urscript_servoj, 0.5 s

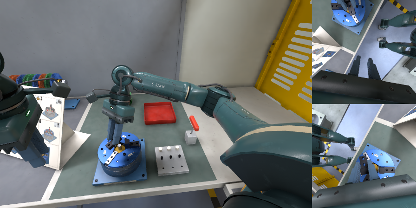R joints 69 43 -63 96 -79 93 -48, 445 -136 159, -21 41 -89, 97 20 -13, 22. L joints 123 19 -107 101 -60 80 -31, 399 31 260, 0 0 -100, -96 27 0, 22. Torso joints 425. Base. Head -37 34. Camera 100 -53 521, 66 -50 -57, -60 -80 0
servoj([1.2125, 0.7449, -1.0928, 1.6775, -1.3708, 1.6258, -0.8337]) # right
rq_move(204) # right
servoj([2.1459, 0.3355, -1.8606, 1.7666, -1.0533, 1.4026, -0.5343]) # left
rq_move(204) # left
set_torso([0.425])
set_base([0.000, 0.000, 0.0000])
set_head([-0.6478, 0.6020])

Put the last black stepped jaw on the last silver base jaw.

servoj([1.0930, 0.6994, -1.0697, 1.5798, -1.3346, 1.5656, -1.2688]) # right
rq_move(255) # right
set_base([0.000, 0.000, 0.0001])
